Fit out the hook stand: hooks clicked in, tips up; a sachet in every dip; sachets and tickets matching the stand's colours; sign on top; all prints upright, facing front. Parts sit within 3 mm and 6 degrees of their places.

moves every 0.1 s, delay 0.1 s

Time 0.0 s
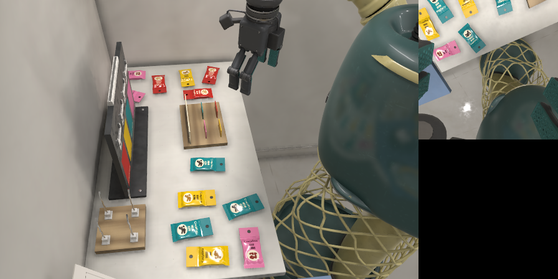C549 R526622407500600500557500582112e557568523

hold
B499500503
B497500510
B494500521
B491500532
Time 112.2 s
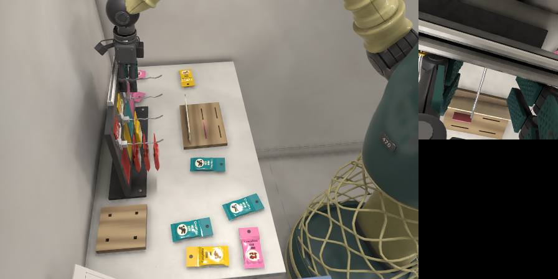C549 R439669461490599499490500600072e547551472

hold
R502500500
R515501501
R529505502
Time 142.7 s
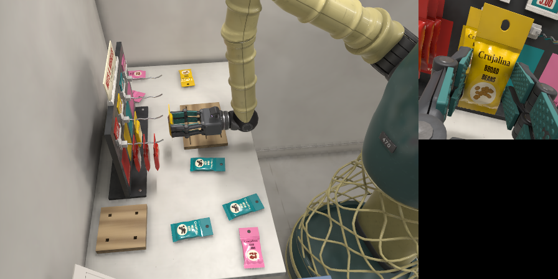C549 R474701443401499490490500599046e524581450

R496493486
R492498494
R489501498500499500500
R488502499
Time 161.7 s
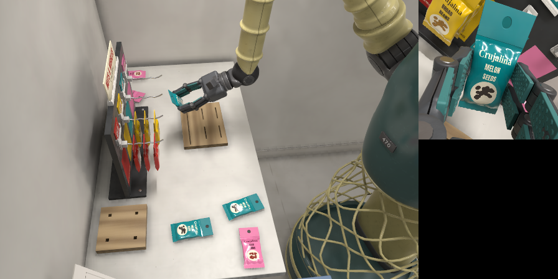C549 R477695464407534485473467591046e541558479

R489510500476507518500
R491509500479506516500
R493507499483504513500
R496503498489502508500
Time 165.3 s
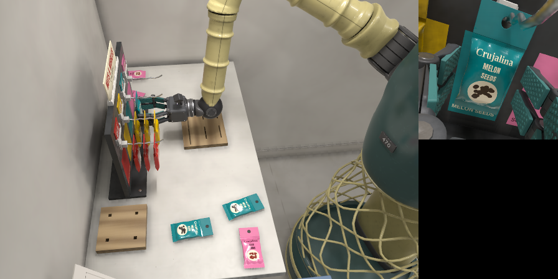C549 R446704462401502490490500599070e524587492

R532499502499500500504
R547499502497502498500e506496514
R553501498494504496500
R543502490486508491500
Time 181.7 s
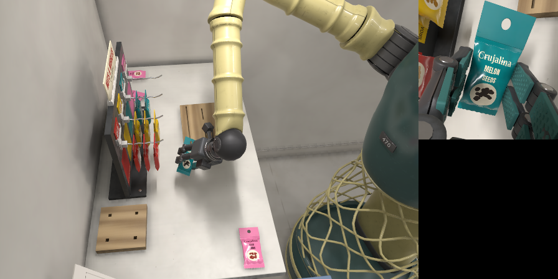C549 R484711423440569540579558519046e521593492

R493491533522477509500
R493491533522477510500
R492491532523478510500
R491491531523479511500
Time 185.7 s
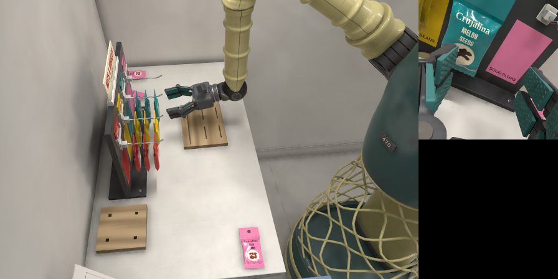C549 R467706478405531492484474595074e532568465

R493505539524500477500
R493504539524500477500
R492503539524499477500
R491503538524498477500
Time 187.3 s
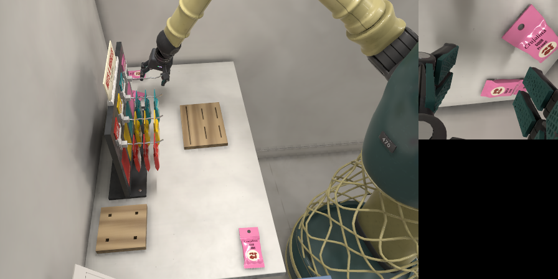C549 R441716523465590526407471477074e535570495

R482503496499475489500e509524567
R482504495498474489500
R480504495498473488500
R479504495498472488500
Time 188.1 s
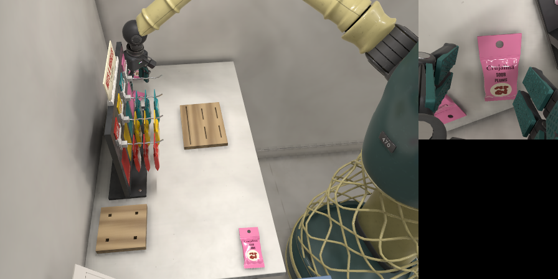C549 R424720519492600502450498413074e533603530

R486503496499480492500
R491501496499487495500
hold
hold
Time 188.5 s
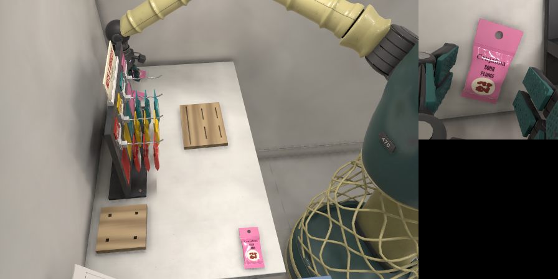C549 R419721519501600500469500405074e528611526

hold
hold
hold
hold
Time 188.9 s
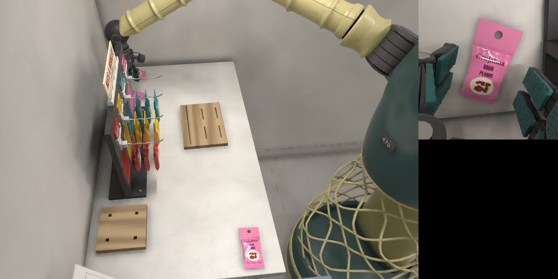C549 R419721518500600500469500405074e528611526

R500498499
hold
hold
hold
R499512500
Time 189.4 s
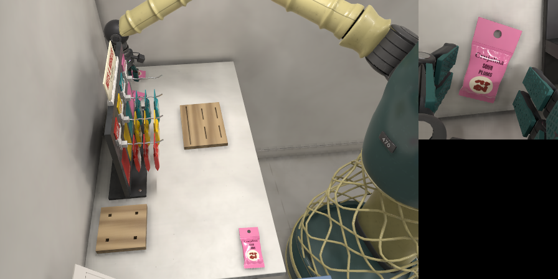C549 R419721518500600500469500405074e528611526

R498525500
R499529499501501500500
R499522499501501500471
R501510499
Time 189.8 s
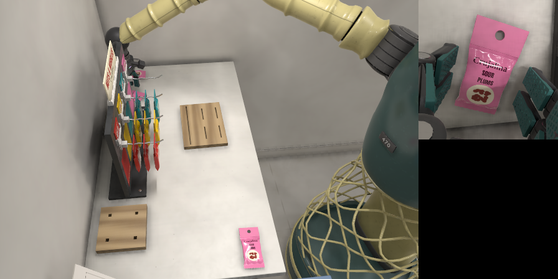C549 R418731518500600500468500405074e525617524

hold
hold
hold
R500500500
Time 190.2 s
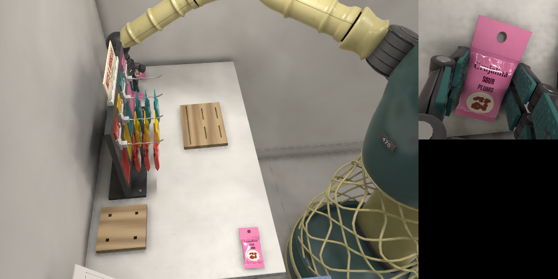C549 R419732518500600500468500405048e525617524

R500500500500500500497
hold
hold
hold
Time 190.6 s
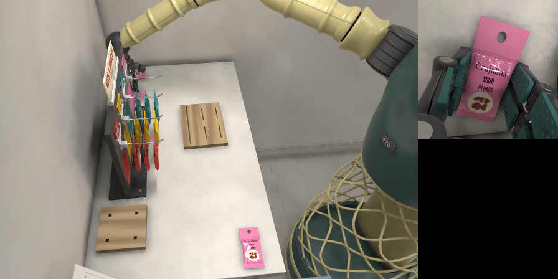C549 R418732518500600500468500405046e525618524

R503485499500501501500
R506471499500504503500
R515467499499511506500e523469524
R525474499499518510500e531463530
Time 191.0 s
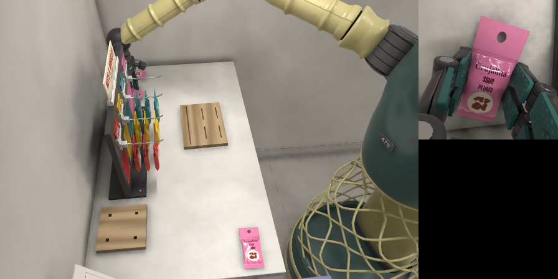C549 R420725518497600500463499407046e530609529

R529480499500521512500e533458524
R530483498499522512500e530455513
R531483497499523512500e526453502
R532482497499524512500
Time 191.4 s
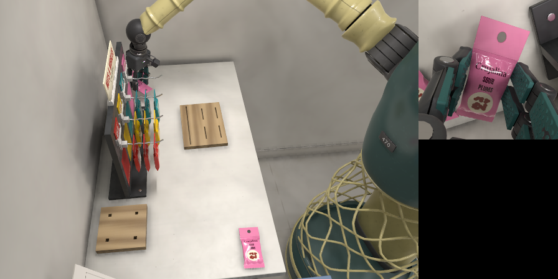C549 R433716518479598503437489423046e544589535

R533482498499524512500
R529484499500521510500
R523488499500517508500
R519490499500515507500
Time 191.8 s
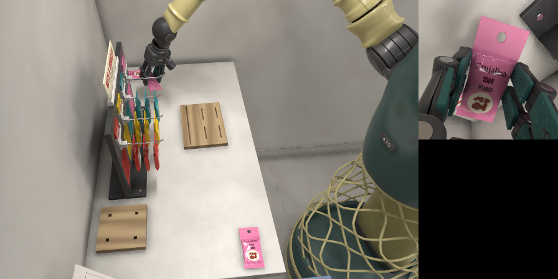C549 R447709518463592512417473450046e549567519

R518491500500514507500
R518490499500513506500
R518490498500513506500
R518491499499514507500
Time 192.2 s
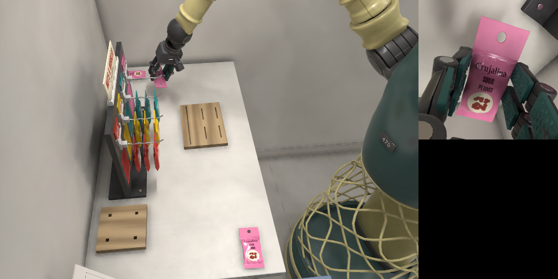C549 R455705518457588519412464469046e546555488

R518491499499514507500
R520489498499516508500e497499428
R526486497497520511500
R531484497495524514500
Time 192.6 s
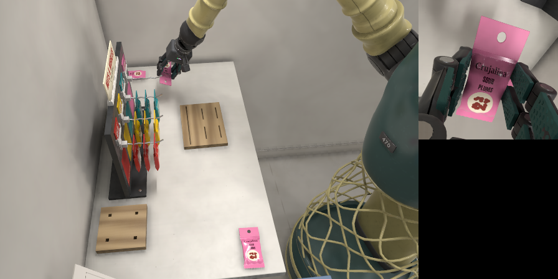C549 R465700517451582528413451493046e544554455

R530484495492525516500
R527486492489524516500
R524489492486522517500
R519491491484520517500
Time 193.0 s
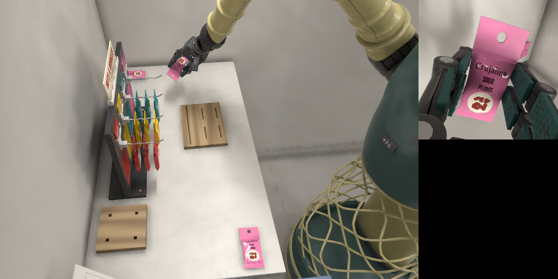C549 R477694514442574534433433532046e549553437

R514493488482517518500
R509496486479513519500e510483536
R504499485477510519500e508483556
R499501485476506519500e504488568
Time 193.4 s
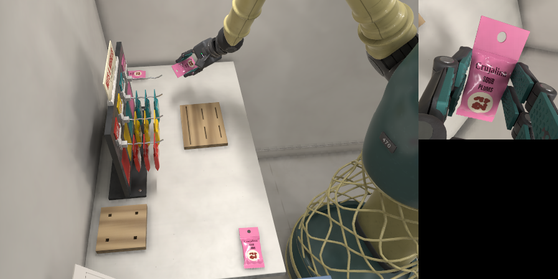C549 R481692509429565527463433564046e553546450

R494502483475502520500e500496580
R490504481475500521500e494507579
R488505482475498521500e486519565
R487506481475497521500
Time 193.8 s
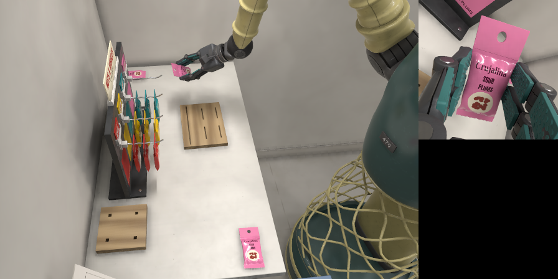C549 R478693502414550510481450585046e550549479

R487506480475497521500
R488505482476497521500
R488505483476497521500
R489505483478497519500
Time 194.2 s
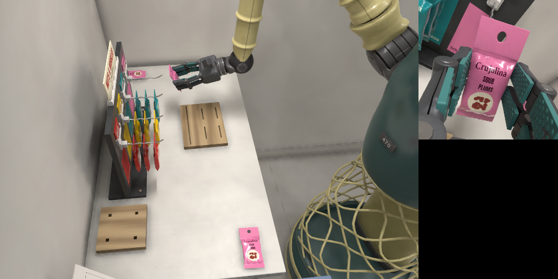C549 R472695493402519493490484598046e544566509

R492503487483498515500
R496501492489498511500
R498500495494498506500
hold
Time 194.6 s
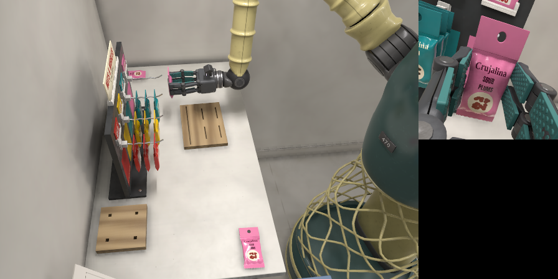C549 R469696490401501490490501599046e540579521

hold
hold
hold
hold
R501500500
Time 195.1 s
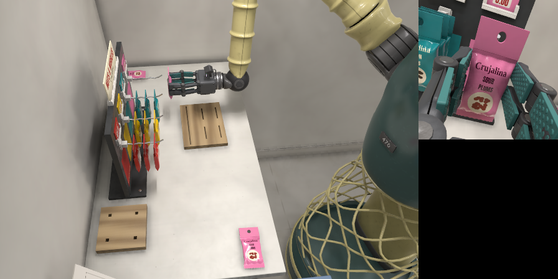C549 R469696490401501489489501599046e540579521

hold
R501500499
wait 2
R494500498
R489501497
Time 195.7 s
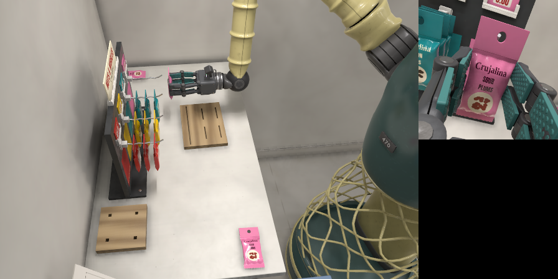C549 R469696489401501489489501599046e540579521

R487502498
R487502499
R487503498
R487505498
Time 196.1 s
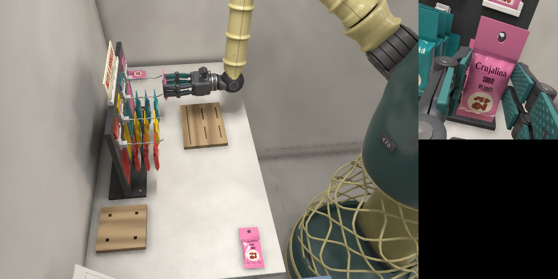C549 R462698488401500489489501599046e538581519

R486506498
R485504498
R484499498
R484497498
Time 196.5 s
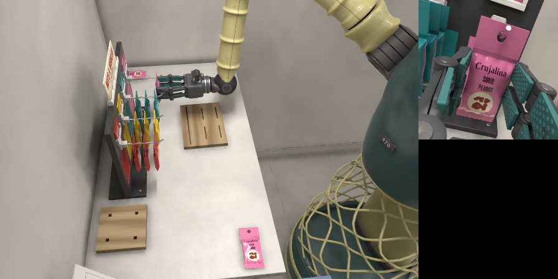C549 R455699488401500489489501599046e536583518

R484499498
R484502498
R484500498
R484497497
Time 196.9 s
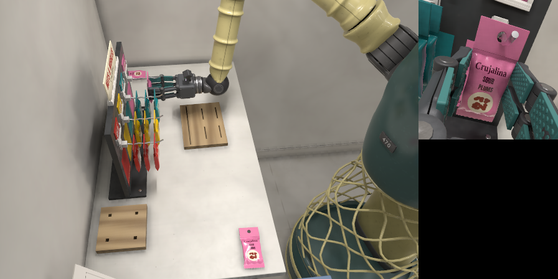C549 R448700487401501489489501599046e534585516

R484498497
R485502498
R491504499
R497503499
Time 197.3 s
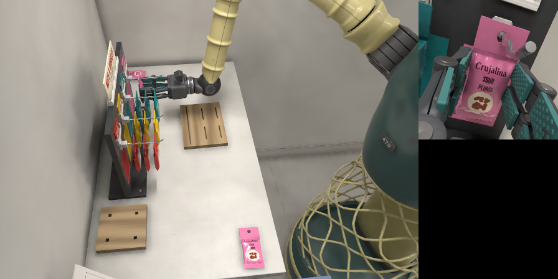C549 R442700486401501489489501599046e532586514

hold
hold
R501501500501500500524
hold
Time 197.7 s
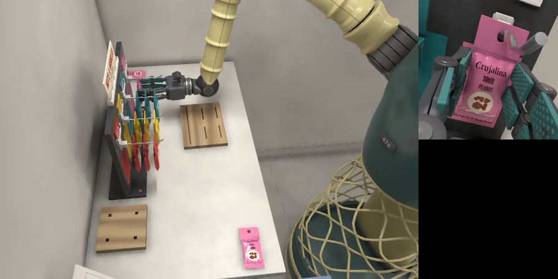C549 R442700486401500489489501599046e532586514

R501500499500500500500
hold
R508498500
R522499502
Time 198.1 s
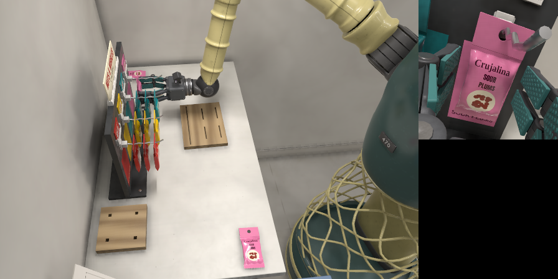C549 R442701486401500489489500599070e532586514

R536500506500500498504e511492513
R545501512500501495500e516486516
R532504521501502488500
R502509531502503478500
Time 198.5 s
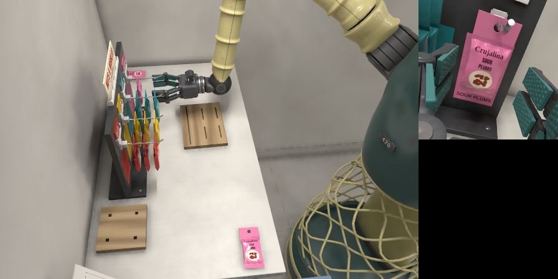C549 R458701491401507490490501600074e538580519

R480512537502504471500
R474512540502505469500e513466475
R475511540502504470500e508475476
R475510537503503471500e506486489
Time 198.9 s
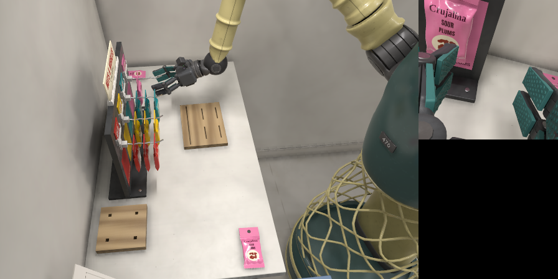C549 R449707509414550496496501600074e544567512

R476509536503503472500
R478510535502502473500
R479510534502501474500
R479511534502500474500
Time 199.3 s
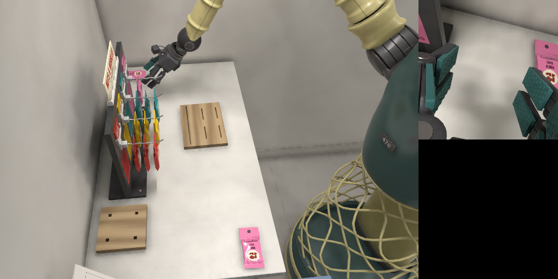C549 R440711522436577500498499600074e546570520

R479511534502499474500e490536527
R480511534501498475500e480538510
R481510530500498477500e474539498
R482509526501497479500e473545498
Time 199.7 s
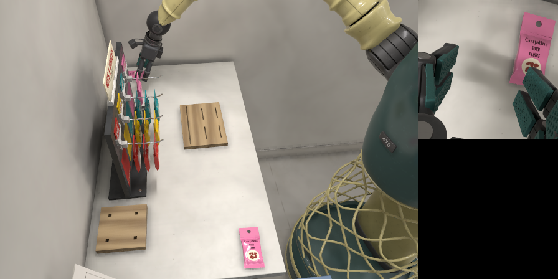C549 R429717539473596500495499600074e539587526

R484509525501497481500
R487508524501498483500
R490506518501499487500
R495502507500500494500
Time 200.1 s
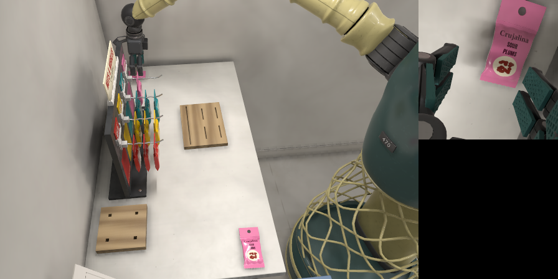C549 R423721549499600500491500600074e528607524

hold
hold
hold
R500499498
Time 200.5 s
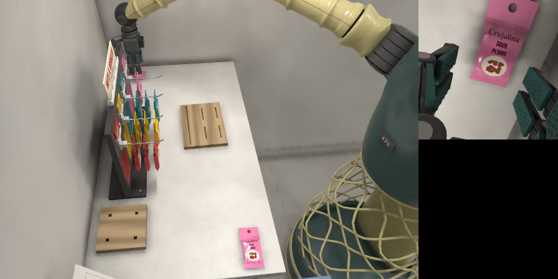C549 R423721549500600499492501600074e527608523

hold
R495508503500499500500
R487520507
R487529507500499500500
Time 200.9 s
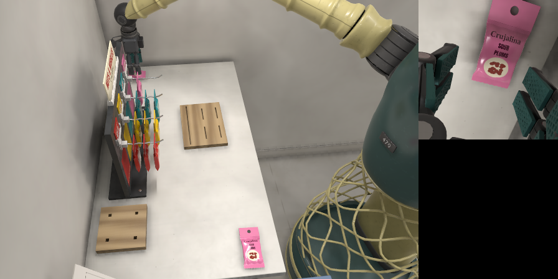C549 R420724550500600500491500600074e525615522

R493528503500499500471
R500516500
R502503498501500501500
hold
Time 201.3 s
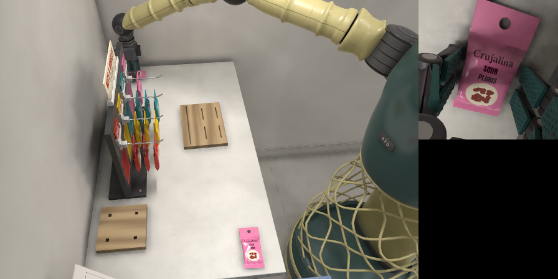C549 R418733552500600499490501599051e522621521

R501497496
hold
hold
hold
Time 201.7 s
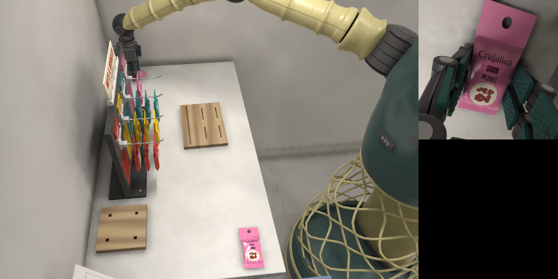C549 R418732551500600500490500599046e523620521

hold
hold
R500502504
hold
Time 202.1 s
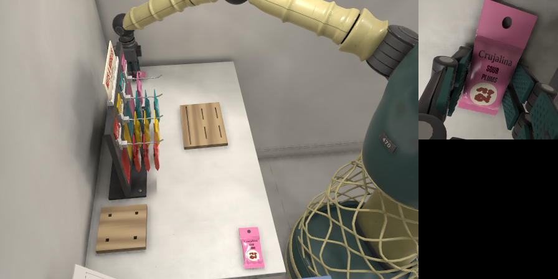C549 R418733551500600500490500599047e522622521

hold
hold
R501485498
R503473497500500502500
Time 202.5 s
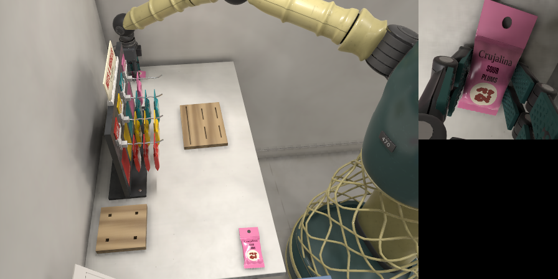C549 R418732551500600500490500599047e523620522

R510472493500501505500
R518480489501501508500
R520483485501500509500
R521483483501500509500e519450497
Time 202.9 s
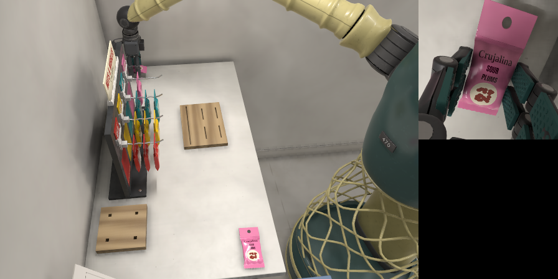C549 R423722548491600501491498600047e531601526

R526482481502501512500e520444488
R531480478502501514500e526443490
R537477475502501516500
R541474471502501518500
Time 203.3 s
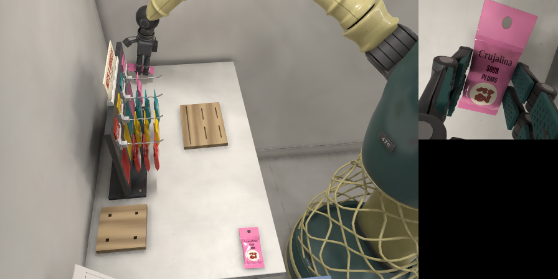C549 R437713538468595504493493600047e542576521

R544475469502501519500
R544475468502501520500
R543476467502501522500
R542476465502500523500
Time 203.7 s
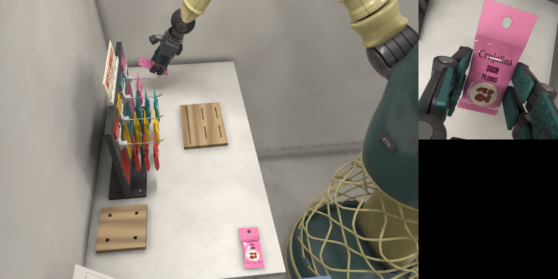C549 R457702525440580508498488599047e554554508

R539479464501499524500
R533484464499499526500
R525490464498498527500
R514498464496496528500e483527527
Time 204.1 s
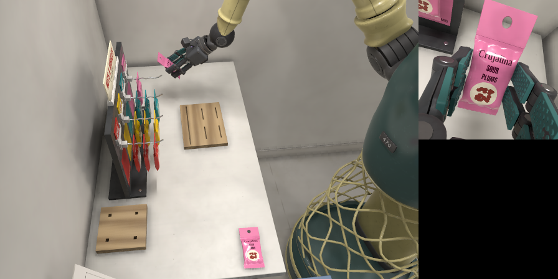C549 R472694509414551507502488599047e556550502

R503505463494493528500
R493514466493492528500
R487517470492491526500
R487515478494492521500
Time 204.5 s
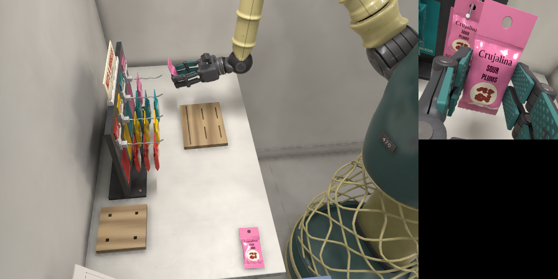C549 R471697496402519497496496600047e543572517

R492510485496495514500
R497504492498497507500
hold
hold
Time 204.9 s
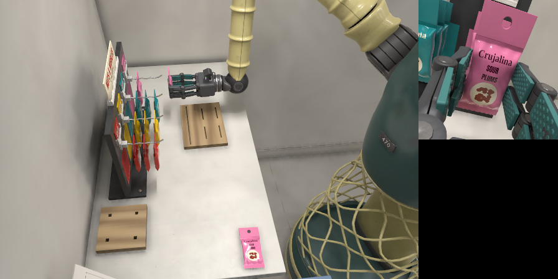C549 R469700491401501490490500599047e538582521

R499501500
hold
hold
R499499498
